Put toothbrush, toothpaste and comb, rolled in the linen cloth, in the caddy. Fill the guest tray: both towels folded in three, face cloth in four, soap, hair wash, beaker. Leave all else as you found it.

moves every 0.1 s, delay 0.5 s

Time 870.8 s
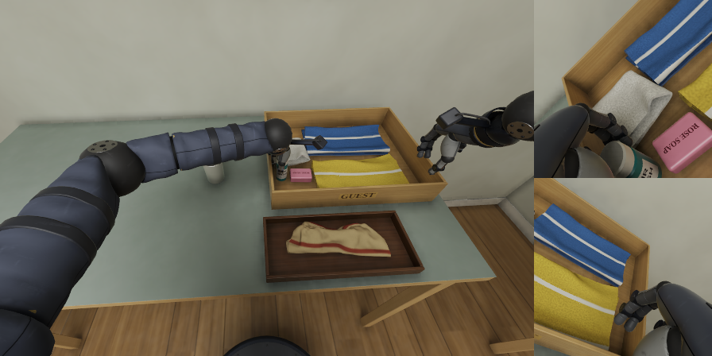C548 R597594355499600500510501599040t515520624i524574625m507575625r490540566l479539559e639552263 L512626382499600501491501400037t515479624i524426626m506428625r490457557l478459551e436568321 E500549

Lr500500502l500500501
Lt500505500i500495500m500495500l500500501
Lr500499501l500500501
Lr500499501
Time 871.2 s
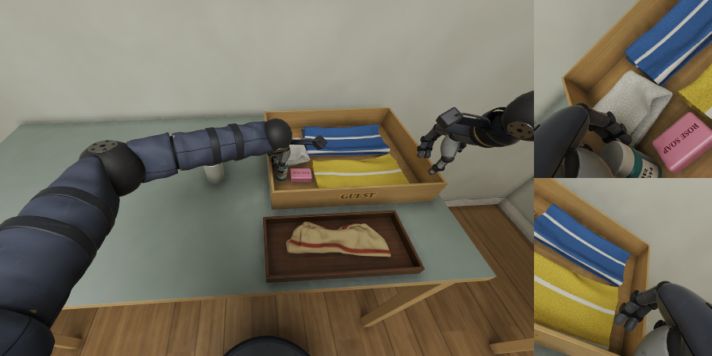C548 R597594355499600500510501599040t515520624i524574625m507575625r490540566l479539559e639552263 L512626382499600501491501400046t515484624i524423625m506422625r490461563l479462557e436568321 E500549

Lm500499500
Lt500503500i500497500m500497500
hold
hold
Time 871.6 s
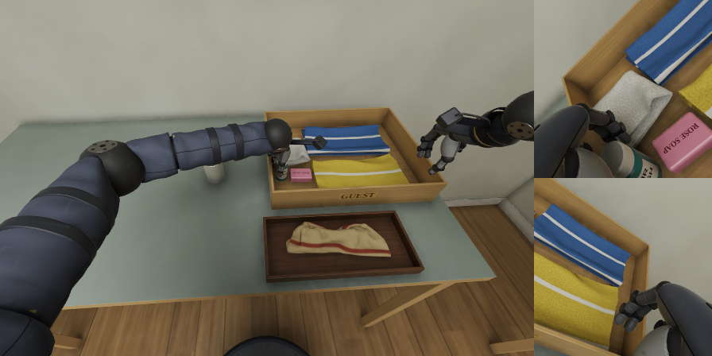C548 R597594355499600500510501599040t515520624i524574625m507575625r490540566l479539559e639552263 L512626382499600501491501400054t515487624i524419625m506418625r490460565l479461559e436568321 E500549

hold
hold
hold
L500497500
L500494500
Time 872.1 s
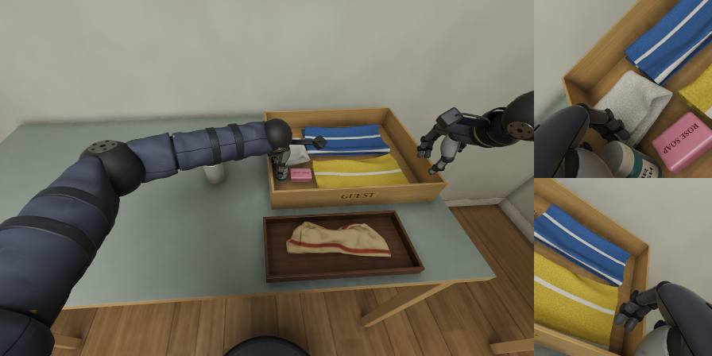C548 R597594355499600500510501599040t515520624i524574625m507575625r490540566l479539559e639552263 L512626382499600501491501400061t515491624i524415625m506415625r490460566l479461559e436568321 E500549

L500491499
L500488499
L500485500
L499483500
L499482499
L500481499e499487502
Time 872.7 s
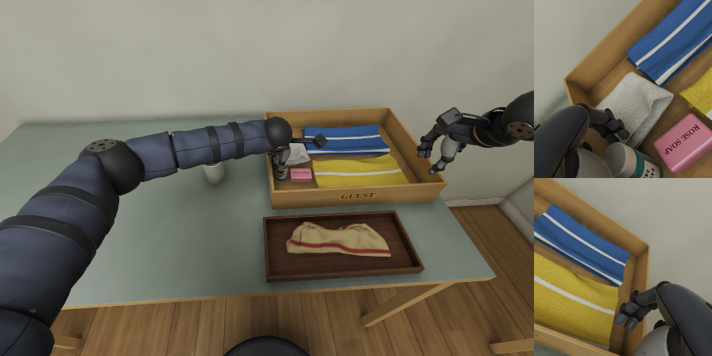C548 R597594355499600500510501599040t515520624i524574625m507575625r490540566l479539559e639552263 L512624382499600501491501400061t515491624i524415625m506415625r490460566l479461559e436567321 E500549

L500481500
L499483500
L499490500
hold
